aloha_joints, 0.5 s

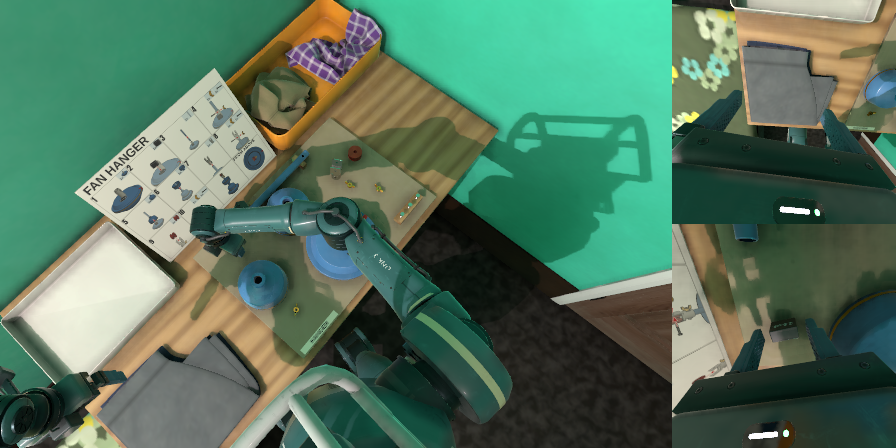R joints 74 8 -94 53 -99 75 -64, 559 -49 37, 0 1 -100, -93 -36 0, 58. L joints -35 125 35 113 114 -75 40, 406 304 274, 0 0 -100, 0 -100 0, 110. Torso joints 405. Base. Camera 181 -88 1059, 22 -20 -95, -66 -75 0
[-0.609, 2.180, 0.604, 1.970, 1.996, -1.303, 0.696, 1.00, 1.288, 0.133, -1.636, 0.927, -1.731, 1.317, -1.119, 0.53, 0.405, 0.000, 0.000, 0.000]

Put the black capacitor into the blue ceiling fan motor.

[-0.609, 2.180, 0.604, 1.970, 1.996, -1.303, 0.696, 1.00, 1.285, 0.132, -1.638, 0.925, -1.733, 1.312, -1.119, 0.17, 0.405, 0.000, 0.000, 0.000]
